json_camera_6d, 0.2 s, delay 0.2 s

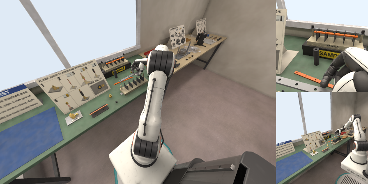R -37 -169 879, -44 81 39, -64 -59 49, 2, tips 25 50 155, 26 83 157, 9 64 91, -15 60 81, -31 58 73. Base. Head -41 48. Camera 669, 0 -67 -75
{"arm": {"position": [-0.037, -0.169, 0.879], "rotation": [-0.627, 0.032, -0.778, -0.643, -0.586, 0.494], "gripper": 0.002, "thumb": [0.025, 0.050, 0.155], "index": [0.026, 0.083, 0.157], "middle": [0.009, 0.064, 0.091], "ring": [-0.015, 0.060, 0.081], "little": [-0.031, 0.058, 0.073]}, "base": [0.000, 0.000, 0.000], "head": [-0.712, 0.839]}

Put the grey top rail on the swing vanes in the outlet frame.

{"arm": {"position": [-0.038, -0.159, 0.887], "rotation": [-0.632, 0.027, -0.775, -0.636, -0.589, 0.498], "gripper": 0.000, "thumb": [0.026, 0.054, 0.153], "index": [0.026, 0.079, 0.155], "middle": [0.009, 0.064, 0.090], "ring": [-0.015, 0.061, 0.080], "little": [-0.031, 0.059, 0.073]}, "base": [0.000, 0.000, 0.000], "head": [-0.713, 0.839]}
